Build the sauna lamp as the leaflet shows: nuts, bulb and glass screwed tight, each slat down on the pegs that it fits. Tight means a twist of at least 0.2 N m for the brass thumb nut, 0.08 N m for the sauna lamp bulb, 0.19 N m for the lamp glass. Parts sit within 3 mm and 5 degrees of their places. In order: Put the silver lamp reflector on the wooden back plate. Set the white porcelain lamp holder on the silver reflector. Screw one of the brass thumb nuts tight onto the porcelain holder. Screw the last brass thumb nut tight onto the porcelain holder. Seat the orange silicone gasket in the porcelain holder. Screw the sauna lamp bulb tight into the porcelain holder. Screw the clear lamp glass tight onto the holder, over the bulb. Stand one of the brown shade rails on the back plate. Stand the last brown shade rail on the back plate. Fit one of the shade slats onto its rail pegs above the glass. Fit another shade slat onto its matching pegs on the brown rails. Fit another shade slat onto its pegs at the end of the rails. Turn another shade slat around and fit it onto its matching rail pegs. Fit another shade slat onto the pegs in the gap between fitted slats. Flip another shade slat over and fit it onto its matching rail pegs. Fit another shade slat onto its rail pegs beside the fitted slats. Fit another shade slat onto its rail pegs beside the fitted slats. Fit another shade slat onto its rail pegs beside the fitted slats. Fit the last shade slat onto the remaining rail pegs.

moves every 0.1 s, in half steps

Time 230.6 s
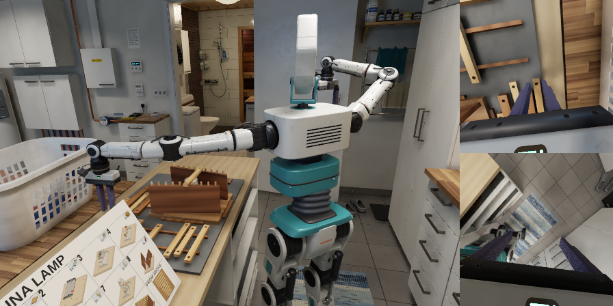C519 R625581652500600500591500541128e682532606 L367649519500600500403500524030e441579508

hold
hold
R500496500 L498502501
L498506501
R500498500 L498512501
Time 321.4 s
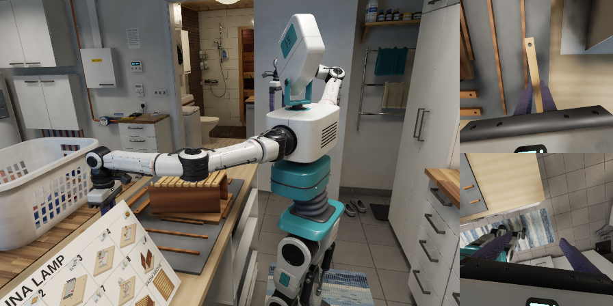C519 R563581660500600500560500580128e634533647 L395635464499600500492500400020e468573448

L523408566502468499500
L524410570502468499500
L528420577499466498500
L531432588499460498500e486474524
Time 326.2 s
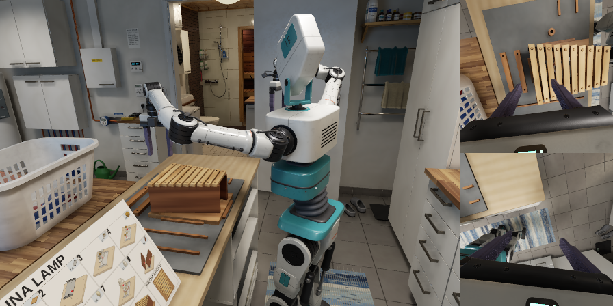C519 R563581660500600500560500580128e634533647 L421595542500600500597500475080e458552481

L500462500e511464507
L500484500
hold
hold
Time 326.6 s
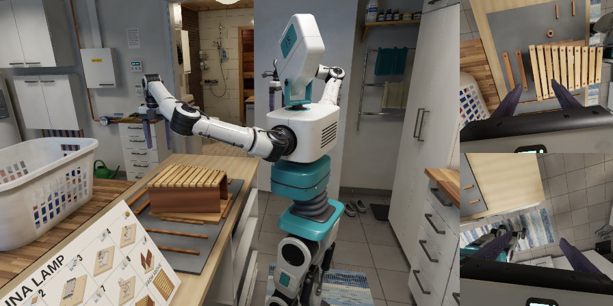C519 R563581660500600500560500580128e634533647 L421590542500600500597500475080e460548482

hold
hold
hold
hold
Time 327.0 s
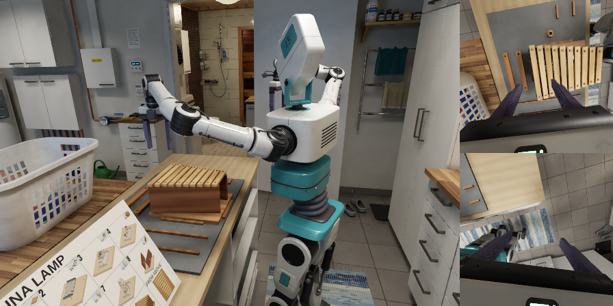C519 R563581660500600500560500580128e634533647 L421590542500600500597500475080e460548482

hold
hold
hold
hold
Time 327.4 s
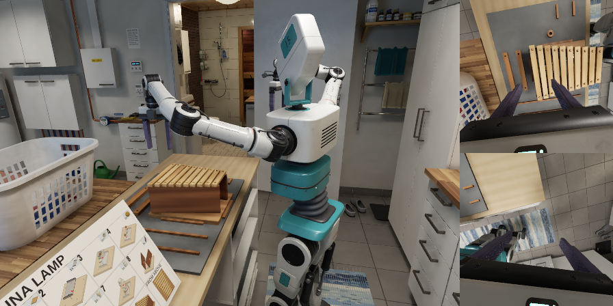C519 R563581660500600500560500580128e634533647 L421590542500600500597500475080e460548482

done
